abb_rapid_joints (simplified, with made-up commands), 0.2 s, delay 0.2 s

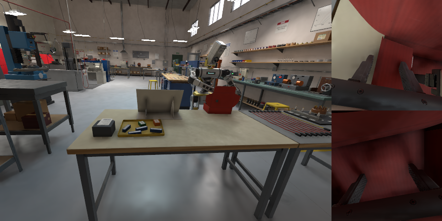R joints 78 17 -106 83 80 -69 69, 444 -46 16, 0 0 -100, 1 -100 0, 88. L joints 30 27 -52 117 11 -92 56, 457 102 87, 59 -1 -81, -1 -100 1, 55. Torso joints 442. Base. Camera 1845 -714 485, -94 9 -32, 8 100 5
T_ROB_R: MoveAbsJ [77.8,16.9,-106.1,83.0,80.0,-69.3,69.2], v10, fine, tool0;
T_ROB_R: g_MoveTo 88.4;
T_ROB_L: MoveAbsJ [30.2,26.5,-52.0,117.2,11.5,-91.9,56.1], v10, fine, tool0;
T_ROB_L: g_MoveTo 54.7;
Set_torso [441.8];
Set_base [0.0,0.0,0.0];

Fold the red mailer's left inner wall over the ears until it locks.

T_ROB_R: MoveAbsJ [86.7,22.0,-101.3,92.2,86.5,-77.4,71.4], v300, fine, tool0;
T_ROB_L: MoveAbsJ [29.9,25.7,-55.5,109.7,10.7,-88.9,55.3], v150, fine, tool0;
T_ROB_L: g_MoveTo 38.3;
Set_base [0.0,-0.1,0.0];
